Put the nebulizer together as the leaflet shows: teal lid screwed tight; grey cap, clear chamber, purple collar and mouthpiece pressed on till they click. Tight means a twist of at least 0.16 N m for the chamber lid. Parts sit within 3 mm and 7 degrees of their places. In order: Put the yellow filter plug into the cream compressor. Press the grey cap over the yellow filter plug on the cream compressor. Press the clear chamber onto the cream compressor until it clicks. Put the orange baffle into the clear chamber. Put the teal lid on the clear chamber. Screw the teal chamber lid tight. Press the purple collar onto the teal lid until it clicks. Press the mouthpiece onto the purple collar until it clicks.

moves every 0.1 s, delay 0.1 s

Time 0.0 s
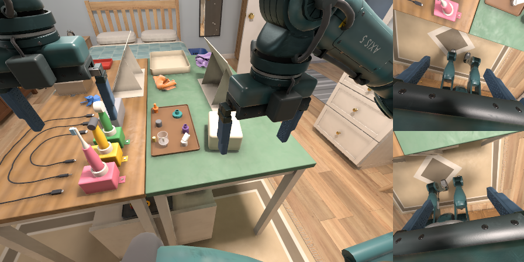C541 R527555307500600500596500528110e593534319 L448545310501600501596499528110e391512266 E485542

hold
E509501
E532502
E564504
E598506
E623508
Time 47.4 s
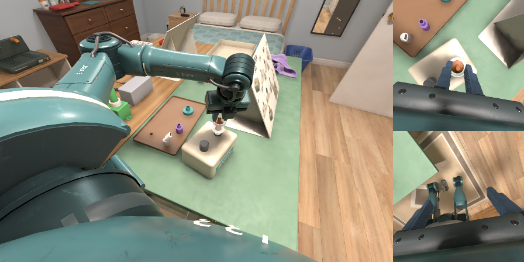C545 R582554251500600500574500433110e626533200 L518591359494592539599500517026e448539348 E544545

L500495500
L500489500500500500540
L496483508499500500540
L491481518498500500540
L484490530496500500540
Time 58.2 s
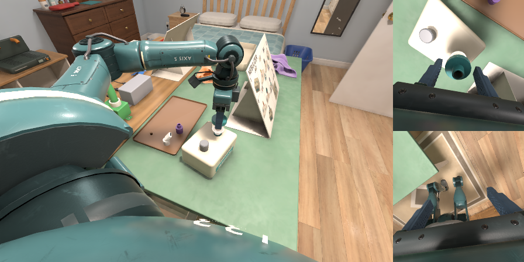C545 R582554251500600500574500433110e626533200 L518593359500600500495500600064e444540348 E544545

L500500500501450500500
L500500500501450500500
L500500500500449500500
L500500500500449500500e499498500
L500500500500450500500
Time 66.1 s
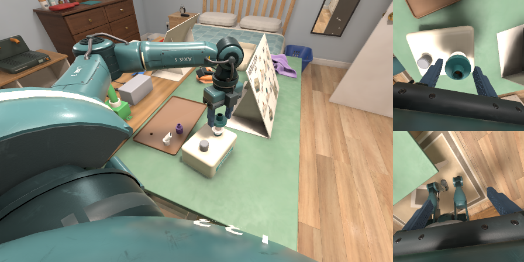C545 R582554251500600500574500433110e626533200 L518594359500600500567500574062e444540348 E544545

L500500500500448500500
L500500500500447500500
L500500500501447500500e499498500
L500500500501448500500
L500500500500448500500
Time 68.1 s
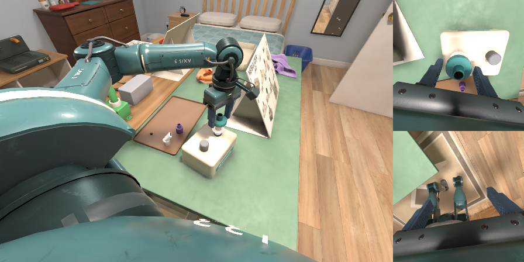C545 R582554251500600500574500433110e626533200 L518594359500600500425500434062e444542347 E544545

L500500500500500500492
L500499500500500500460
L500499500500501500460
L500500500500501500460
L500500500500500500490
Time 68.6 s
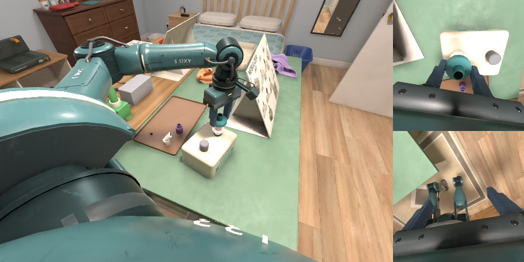C545 R582554250500600500574499433110e626533200 L518594358500600500424500435048e444542347 E544545

L500500500500501500490
L500500500500511500490
L500501500500523500500
L500501500500537500500e499498500
L500501500499547500500
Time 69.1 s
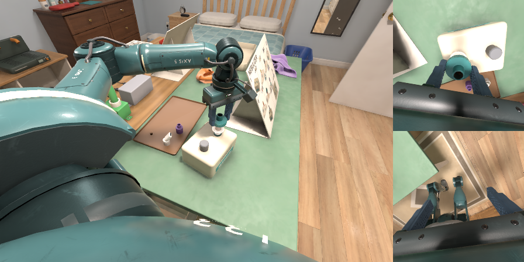C545 R582554251500600500574500433110e626533200 L518594359500600500407500462048e444541347 E544545

L500501500499551500500
L500501500499552500500
L500501500500552500500
L500501500500552500500e499498500
L500501500499552500500
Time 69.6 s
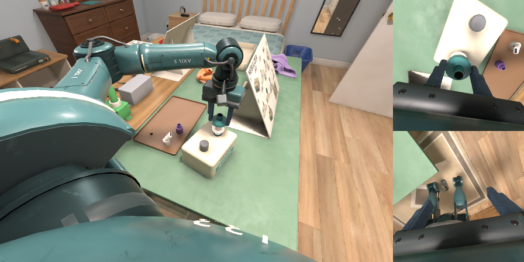C545 R582554251500600500574500433110e626533200 L518594358500600500416500555048e444541347 E544545

L500501500499552500500
L501501500499553500500
L501501500499553500500
L500501500499552500500e499498500
L500501500499552500500
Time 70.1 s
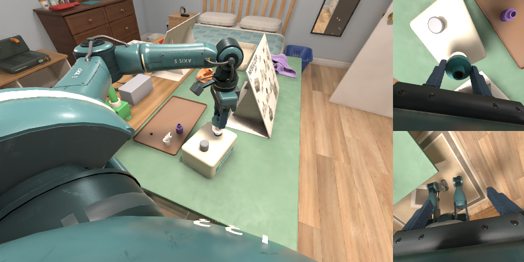C545 R582554251500600500574499433110e626533200 L518594359500600501498499600048e444541347 E544545

L500501500499552500500
L500501500499552500500
L501501500499552501500
L500501500499550501500
L500501500498542501500e503496501
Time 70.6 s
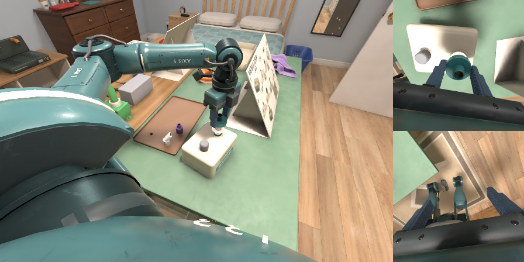C545 R582554251500600500574499433110e627533200 L518594359501600501581499559048e444541347 E544545

L500501500499532501500
L500501500499522501500
L500502500499516501500
L500503500500514501500
L500503500500514501500
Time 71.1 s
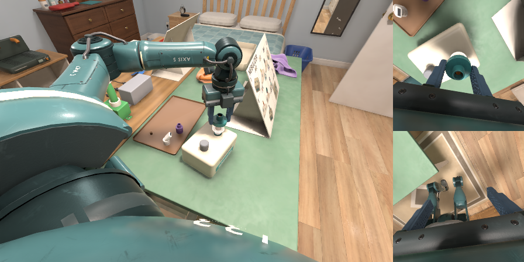C545 R582553251501600500574500433110e626533201 L518594359501600500597499523048e444539347 E544545

L500503500500519501500
L500503500500524501500
L500503500500526501500
L500503500500527501500
L500503500500530501500
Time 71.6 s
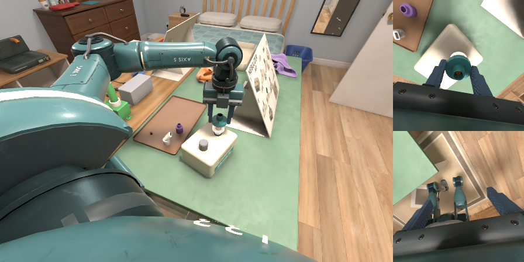C545 R582553251500600500574500433110e626533201 L519594359501600500599499487049e444540348 E544545

L499503500500528501500
L499502500500519501500
hold
L499502500
hold
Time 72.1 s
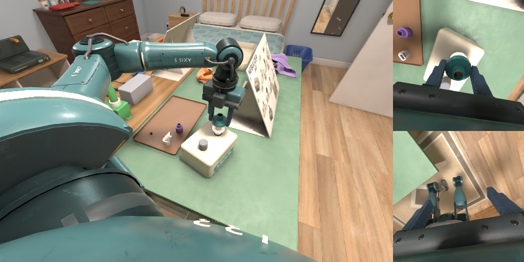C545 R582553251500600500574500433110e626533201 L519594359500600500590500457049e444540348 E544545

L500500500500500500500
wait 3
L500500500500499500515
hold
L500500500500500500500
hold
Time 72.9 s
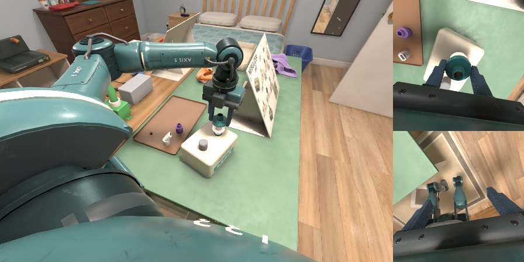C545 R582553251500600500574499433110e626533200 L519594359500600500590500457049e444540347 E544545

hold
hold
hold
L500495500
L499488500
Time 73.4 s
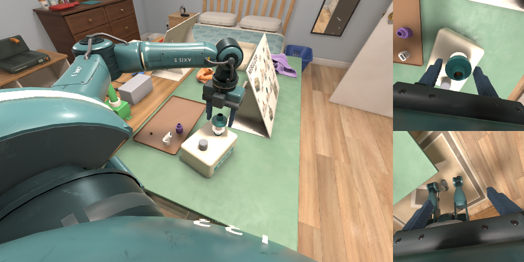C545 R582553251500600500574499433110e626533200 L519594359500600500590500457064e444540347 E544545

L497476502
L494466505500499501505
L484476510500493501500
L474496516500486500500
L468510519500482500497
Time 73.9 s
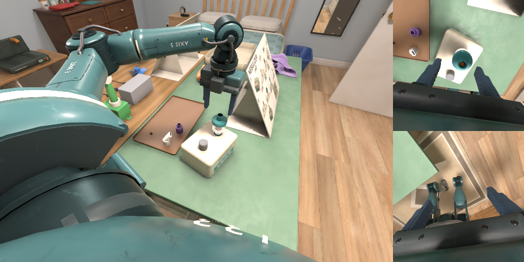C545 R582554251500600500574500433110e626533201 L513582362500600500593500464069e439537346 E544545

L468514520500481500500
L469515519500482500500
L469514519500482500500
L469515519500482500500
L469516519500482501500
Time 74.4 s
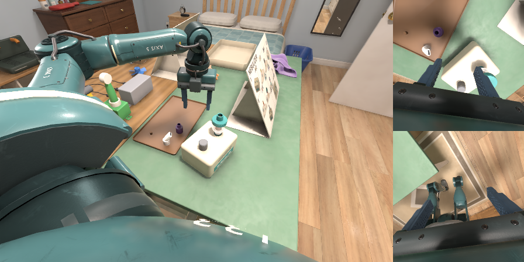C545 R582553251500600500574500433110e626533200 L496590372500600500600500498066e426538340 E544545

L471520517500482501500
L475525515501481500500
L481530512501481500500
L486534508500482500500
L493530504500486500500
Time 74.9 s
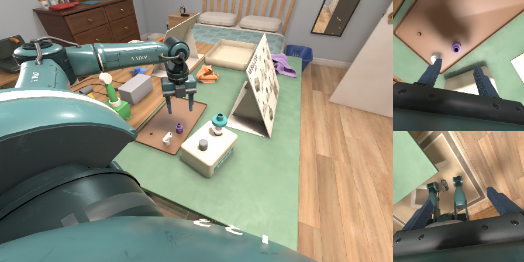C545 R582553250500600500574500433110e626533200 L483603379500600500595500532066e421540337 E544545

L497521502500490500500
L499511500500495500500
L500504500
hold
hold
